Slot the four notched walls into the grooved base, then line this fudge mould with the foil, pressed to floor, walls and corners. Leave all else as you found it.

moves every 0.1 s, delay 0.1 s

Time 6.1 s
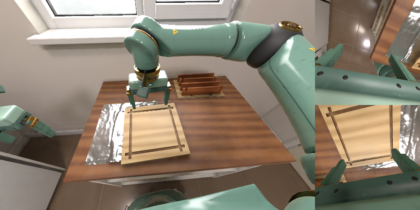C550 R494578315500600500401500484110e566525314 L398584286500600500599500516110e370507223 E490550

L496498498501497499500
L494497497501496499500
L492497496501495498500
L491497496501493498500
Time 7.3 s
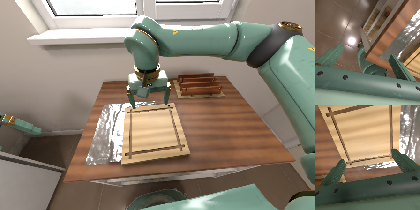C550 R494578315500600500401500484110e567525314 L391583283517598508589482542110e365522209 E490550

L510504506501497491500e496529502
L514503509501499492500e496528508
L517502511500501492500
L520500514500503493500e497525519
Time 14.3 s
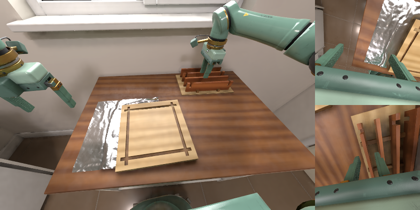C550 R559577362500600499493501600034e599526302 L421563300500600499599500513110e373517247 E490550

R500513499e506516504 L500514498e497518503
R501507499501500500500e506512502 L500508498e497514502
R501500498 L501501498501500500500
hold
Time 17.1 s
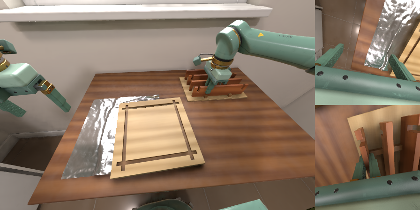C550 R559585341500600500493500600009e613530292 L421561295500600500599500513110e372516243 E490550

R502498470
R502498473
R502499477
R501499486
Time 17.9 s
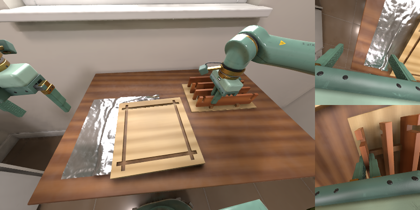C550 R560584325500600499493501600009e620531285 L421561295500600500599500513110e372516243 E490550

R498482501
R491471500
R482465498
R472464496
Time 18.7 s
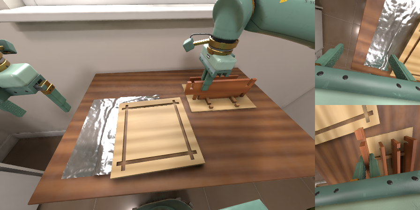C550 R541565324500600499493501600009e608521294 L421561295500600500599500513110e372516243 E490550

R449501497500498500500
R450502496
R450502495501498501500
R449501496501498501500
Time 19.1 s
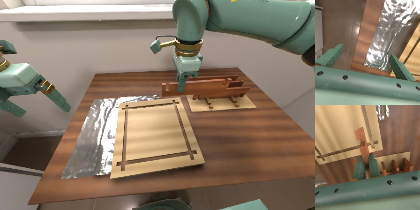C550 R519565322501600498491502600009e590519304 L421561295500600500599500513110e372516243 E490550

R449500497
R449501497500499501500
R450502496500498501500
R452504496
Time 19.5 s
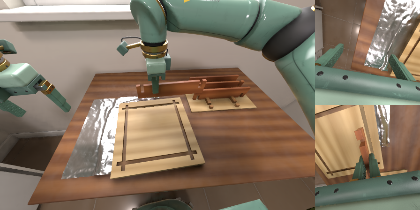C550 R496566321501600498488502599009e570519309 L421561295500600500599500513110e372516243 E490550

R457508497
R471517498
R486525500
R495528501
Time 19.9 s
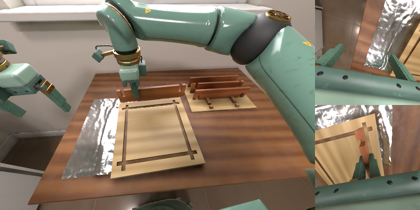C550 R481571320501600498488502599009e553521310 L422561295500600500599500513110e372516243 E490550

R498526500
R499515499
hold
R501500500
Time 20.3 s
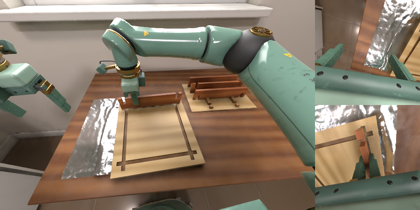C550 R480580320500600499487501599009e551527311 L421561295500600500599500513110e372516243 E490550

hold
hold
R500499499501500500500
R500499500
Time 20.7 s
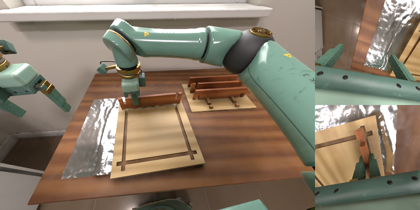C550 R480580321500600499488501599009e551527311 L421561295500600500599500513110e372516243 E490550

R499499501502500499500
R499502502
R500505501501499499500
R500507500
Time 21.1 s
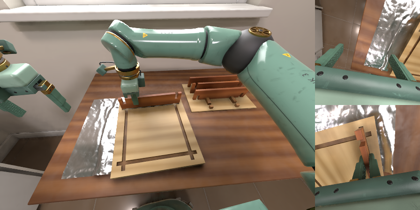C550 R480581321501600501487499599009e551527311 L421561295500600500599500513110e372516243 E490550

R500508499500500500500
R501506499
R501503500
hold
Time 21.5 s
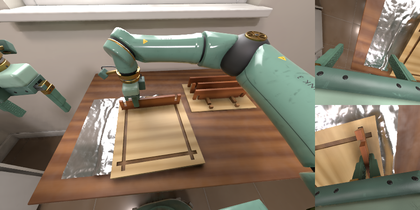C550 R480584321501600501487499599009e551529311 L421561295500600500599500513110e372516243 E490550

hold
R500500499500500500524
hold
hold
R500499500
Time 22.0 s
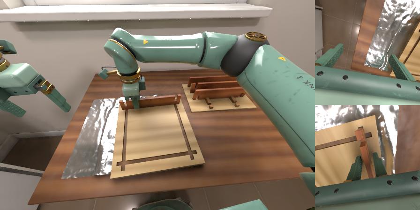C550 R480584321501600501487499599027e551529311 L421561295500600500599500513110e372516243 E490550

R501490500
R501475499
R509467502
R523469509
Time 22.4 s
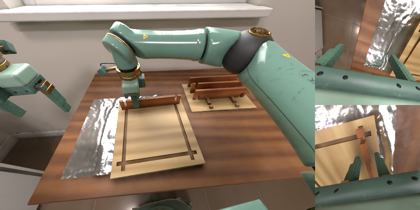C550 R480579321501600501487499599033e551526311 L421561295500600500599500513110e372516243 E490550

R537478514500501500500
R545490516499501500500e540499501
R549498515499501500500e545503499
R550501515499501500500
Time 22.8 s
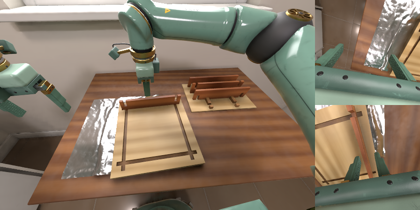C550 R494570327500600501488499599033e564521310 L421561295500600500599500513110e372516243 E490550

R551500515500502500500
R551500516
R550501518500501499500
R550502518500501499500
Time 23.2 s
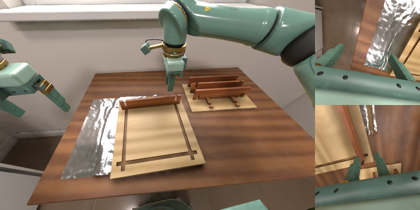C550 R516570333499600500490499599033e583521307 L421560295500600500599500513110e372516243 E490550

R551502517
R551502516500501499500
R550503516500502499500
R549505517
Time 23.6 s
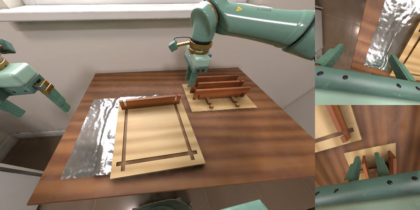C550 R538571341500600500491500600033e598521301 L421560295500600500599500513110e372516243 E490550

R544505516500501500500
R535503513
R523502508
R510500503
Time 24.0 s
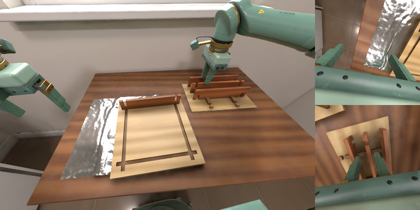C550 R556573347499600500493500600033e607523295 L421560295500600500599500513110e372516243 E490550

hold
R500499499
hold
hold
hold
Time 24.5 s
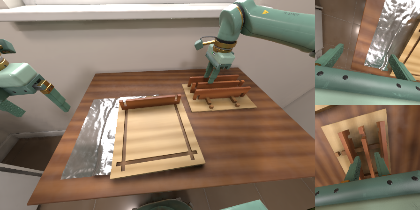C550 R559573348500600500493500600033e608523295 L421560295500600500599500513110e372516243 E490550

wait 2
R499510499
R499521498
R500525499
R500522499
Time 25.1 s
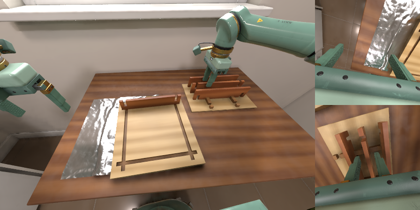C550 R559578348500600500493500600033e608525295 L422560295500600500599500513110e372516243 E490550

R500513499
R500504499
hold
R500499500500500500466
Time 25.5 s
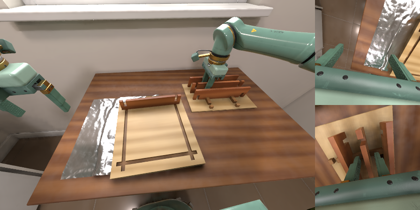C550 R559584348500600500493500600033e609528295 L421560295500600500599500513110e372516243 E490550

hold
hold
hold
R500497499
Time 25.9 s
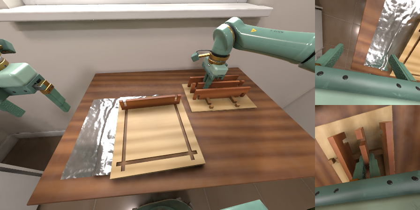C550 R559584348500600500493500600009e609528295 L421560295500600500599500513110e372516243 E490550

R498486499
R495473499
R488462497
R480458493
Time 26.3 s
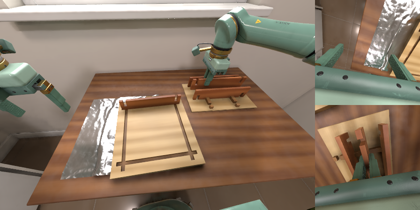C550 R557577348500600500493500600009e608525295 L421560295500600500599500513110e372516243 E490550

R472465484
R467475474
R466486465500499500500
R466495460500498500500
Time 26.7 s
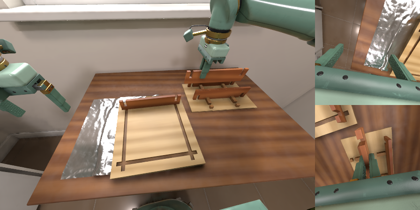C550 R545563339500600501493500600009e603518297 L422560295500600500599500513110e372516243 E490550

R467500457
R466501456499499500500
R466502456
R466501456499499500500
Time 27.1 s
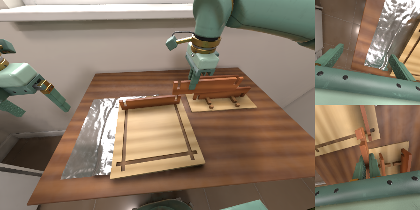C550 R530563321501600501491499600009e599517299 L421560295500600500599500513110e372516243 E490550

R467500457
R467500458500498501500
R467501458
R468501457
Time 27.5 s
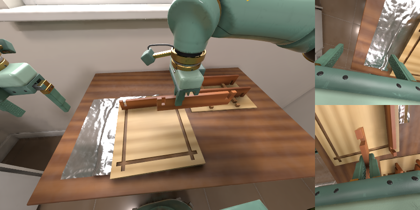C550 R515564303500600501489499599009e588517304 L421560295500600500599500513110e372516243 E490550

R468501457499499500500e459507512
R467501458e455506510
R467501459499499501500
R468501459
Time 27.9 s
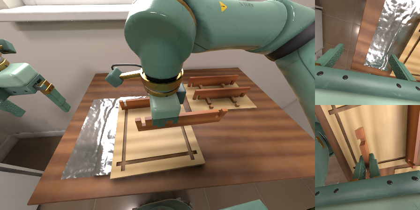C550 R501564286501600501488500599009e571519309 L421560295500600500599500513110e372516243 E490550

R469504462
R471509466
R480518477
R490526487
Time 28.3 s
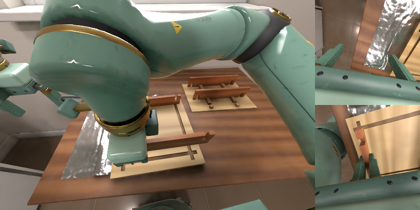C550 R489567271500600500488500599009e551520310 L422560295500600500599500513110e372516243 E490550

R497530494
R500527497
R501516499
hold
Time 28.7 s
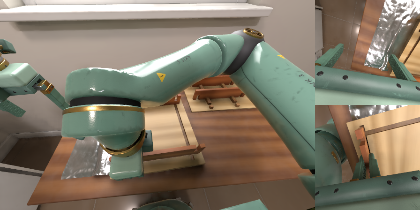C550 R487579268500600500488500599009e546527310 L422560295500600500599500513110e372516243 E490550

hold
hold
R498501500501499499500
R497502501
R497504501
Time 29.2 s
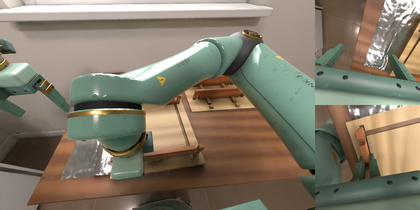C550 R487580269500600500487500599009e546528310 L421560295500600500599500513110e372516243 E490550

R499506500
R501508500
R501508499
R501509500
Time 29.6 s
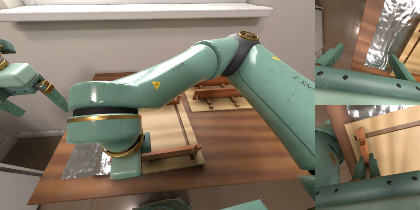C550 R486582269500600501487499599009e545529310 L421560295500600500599500513110e372516243 E490550

hold
R500503500
hold
R500501500500499500524
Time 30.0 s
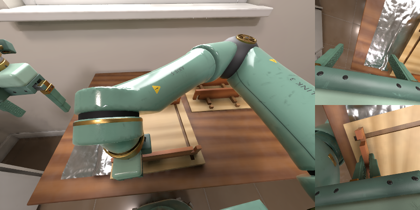C550 R486584269501600500487500599009e545530310 L421560295500600500599500513110e372516243 E490550

hold
R500500499500500500500
hold
R501497499
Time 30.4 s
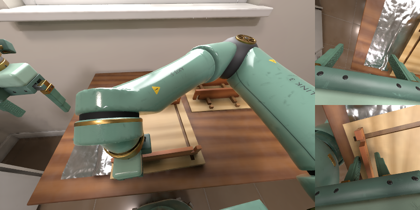C550 R486584269501600500486500599033e545530310 L421560295500600500599500513110e372516243 E490550

R501484500
R502471503
R510467512
R519470523500501500500e531484502
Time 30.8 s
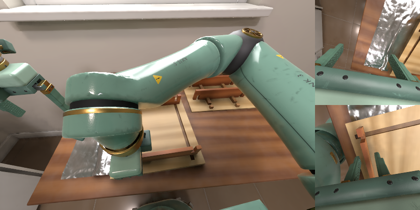C550 R487578269500600500486500599033e546526310 L422560295500600500599500513110e372516243 E490550

R526482533
R530493539
R531499540500501500500
R532500541
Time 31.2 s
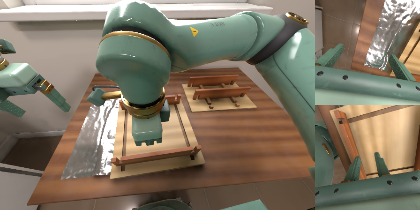C550 R497569283500600500487500599033e563521310 L421560295500600500599500513110e372516243 E490550

R532501541
R532501541501501499500
R532502541
R532502541500501499500
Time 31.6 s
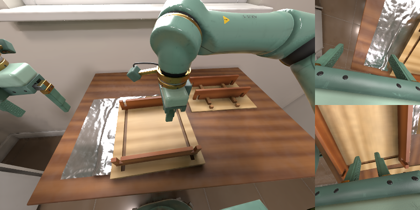C550 R511569300500600500489500599033e583521307 L421560295500600500599500513110e372516243 E490550

R532500541
R532499541501501500500
R532500541
R532501541501501499500
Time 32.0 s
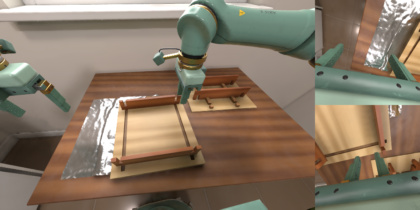C550 R525570318500600499490501599033e595521302 L421560295500600500599500513110e372516243 E490550

R532502540
R532503540501501499500
R533504541501501500500
R534506541
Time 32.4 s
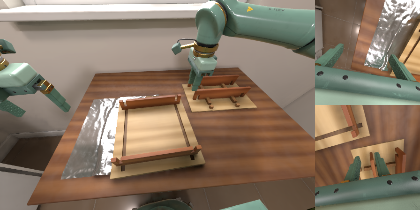C550 R539571335500600500491500600033e601521299 L421560295500600500599500513110e372516243 E490550

R532506541501501499500
R530504540
R525504534
R518503525
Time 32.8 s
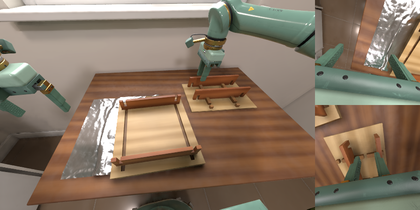C550 R553573353500600500492500600033e601522299 L421560295500600500599500513110e372516243 E490550

R510502513
R503501504
hold
R500499500500501500500
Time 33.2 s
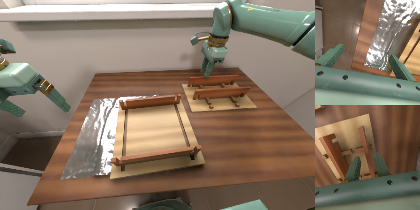C550 R558574360500600500492500600033e599522300 L421560295500600500599500513110e372516243 E490550

hold
hold
R499511498
R499522497
